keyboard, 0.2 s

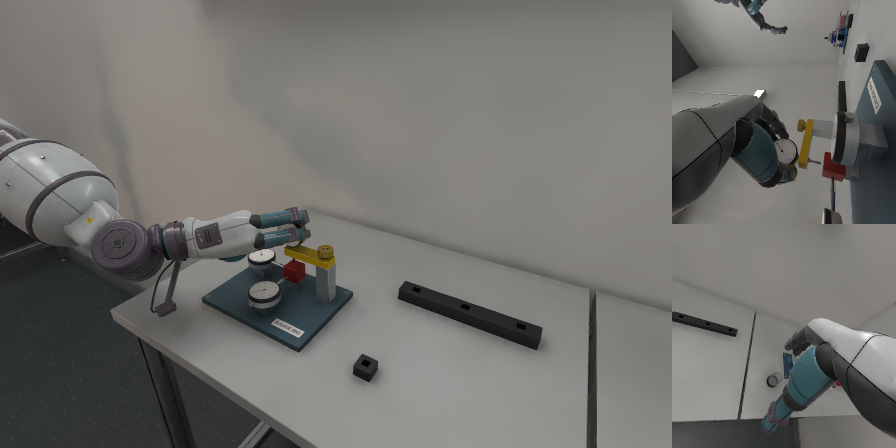R 247 142 155, 0 100 0, 81 0 59, 119, tips 21 -13 152, 30 130 154, 6 130 155. L -84 308 568, 67 29 68, -69 56 45, 47, tips 22 -24 153, 31 -90 154, 6 -92 154. Camera 439, 0 45 89, 100 0 0

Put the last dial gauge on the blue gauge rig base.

L> f5 x15
